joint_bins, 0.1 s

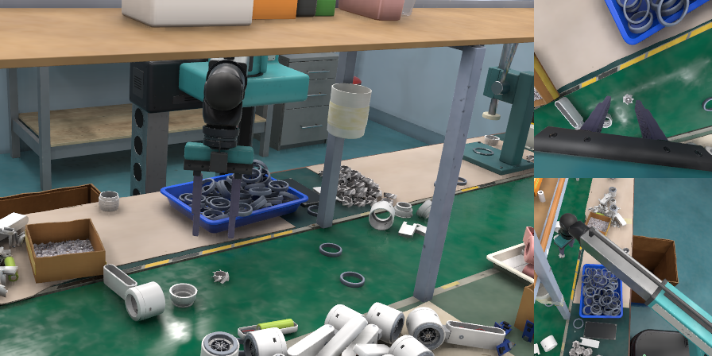R joints 36 92 331 1 -80 -3, 782 -529 835, 16 -11 -98, 55 84 0, 57. Torso joints 555. Camera 1776 -1186 1423, -73 57 -37, 58 81 10

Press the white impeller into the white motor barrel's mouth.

127 126 135 128 130 129 113 128
